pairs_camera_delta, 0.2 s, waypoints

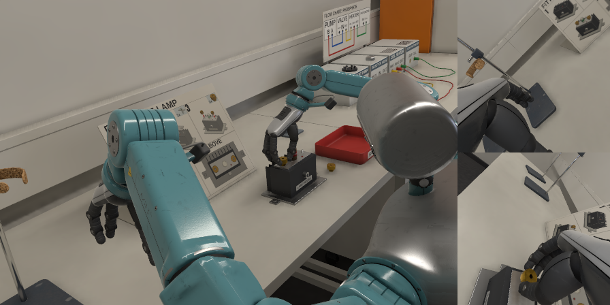R 145 16 1203, 11 92 38, -91 25 -34, 17, tips 15 31 124, 24 63 125, 6 64 125. L -148 137 675, 10 92 39, 75 18 -64, 96, tips 15 12 123, 21 -106 124, 4 -106 125. Base. Camera 603, -10 -92 -39

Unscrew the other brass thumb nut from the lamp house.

R: position x=+0 y=+0 z=+0 rotation rx=-2.0 ry=-17.9 rz=-7.5 grip=-15 thumb thumb_x=+0 thumb_y=+7 thumb_z=-2 index index_x=-1 index_y=-3 index_z=-1 middle middle_x=+0 middle_y=-3 middle_z=-1 | L: position x=+0 y=+0 z=+0 | base forward=+0 left=+0 turn_left=+0.0
